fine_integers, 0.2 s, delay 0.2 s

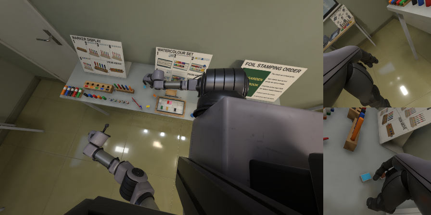R 375 -511 47, -1 1 -100, 93 -37 -1, 25, tips 15 19 124, 23 74 125, 5 43 74, -11 40 66, -27 38 59. L 622 -23 60, 0 0 -100, -100 0 0, 96, tips 15 12 123, 26 -105 124, 5 -106 125, -16 -106 122, -40 -102 103. Base. Camera 170 -51 888, 6 -31 -95, -98 -19 0
37526,-51070,4653,-25909,-17549,132,2515,1476,1855,12413,2291,7401,12547,500,4339,7392,-1131,4016,6608,-2705,3760,5910,62203,-2344,5970,-22212,22208,-1,9600,1503,1196,12309,2592,-10542,12444,500,-10618,12530,-1612,-10633,12168,-3972,-10202,10319,0,0,0

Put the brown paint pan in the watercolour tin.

41541,-54814,4581,-29721,-9996,76,2563,1512,1793,12415,2283,7409,12545,500,4382,7362,-1133,4016,6618,-2734,3753,5920,62212,-2350,5977,-22217,22216,6,9600,1500,1194,12310,2592,-10540,12445,500,-10616,12531,-1611,-10633,12168,-3972,-10201,10319,-1,6,1
